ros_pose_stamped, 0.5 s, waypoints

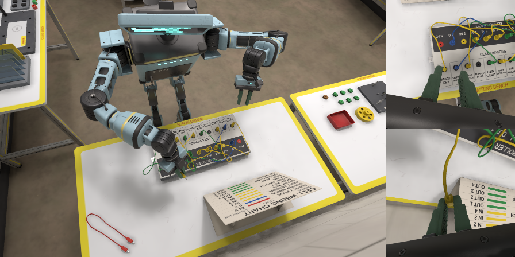R 694 -100 190, 43 22 -88, -53 85 -4, 12. L 474 266 281, 40 -15 -90, -34 -94 0, 28. Base. Camera 912 -181 1056, -42 20 -88, 31 95 7
right_pose: {position: {x: 0.6940, y: -0.0996, z: 0.1899}, orientation: {x: -0.274, y: 0.929, z: 0.049, w: 0.245}}
right_gripper: {position: 0.0118}
left_pose: {position: {x: 0.4737, y: 0.2663, z: 0.2812}, orientation: {x: 0.961, y: -0.171, z: 0.215, w: 0.039}}
left_gripper: {position: 0.0278}
base: {forward: 0.0000, left: 0.0000, turn_left: 0.000}

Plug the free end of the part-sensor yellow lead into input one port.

right_pose: {position: {x: 0.6731, y: -0.0853, z: 0.2090}, orientation: {x: -0.427, y: 0.886, z: 0.049, w: 0.173}}
right_gripper: {position: 0.0000}
left_pose: {position: {x: 0.4736, y: 0.2660, z: 0.2821}, orientation: {x: 0.961, y: -0.171, z: 0.216, w: 0.039}}
base: {forward: 0.0001, left: 0.0000, turn_left: 0.000}
